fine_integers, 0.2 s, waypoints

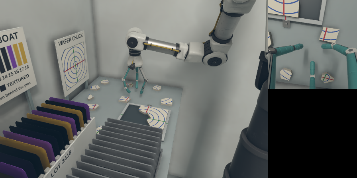R 232 -588 847, -4 -1 -100, 61 -79 -1, 61, tips 0 -37 200, 31 19 200, -32 19 200. Base. Camera 458 304 1337, -21 -86 -47, -97 23 1
23163,-58821,84697,29730,10108,-678,6052,0,-3694,19979,3114,1863,19953,-3169,1862,19961,0,0,0

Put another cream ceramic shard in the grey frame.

23277,-63584,84657,31255,1645,-445,6013,0,-3690,19982,3105,1834,19972,-3113,1913,19963,-6,-7,0
